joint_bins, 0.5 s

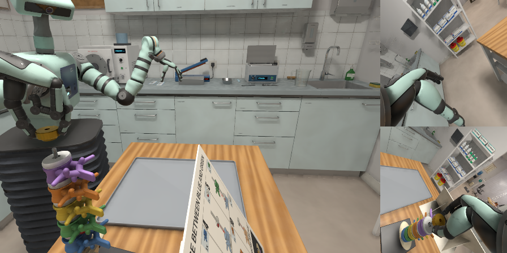R joints -24 83 73 76 135 -123 15, 269 -667 1187, 0 0 -100, 100 7 0, 14, tips 13 20 104, 13 57 105, 5 38 53. L joints 65 -14 25 108 44 -161 55, 535 167 1108, 0 0 -100, -100 0 0, 81, tips 13 10 103, 18 -89 104, 3 -90 105. Torso joints 269. Base. Camera 417 -988 1305, 17 91 -37, 98 -19 -1

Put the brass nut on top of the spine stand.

131 123 123 133 123 133 125 0 128 128 128 128 128 128 128 128 128 128 128 128 128 128 128 128 255 128 128 128 128 128 128 128 128 128 128 128 128 128
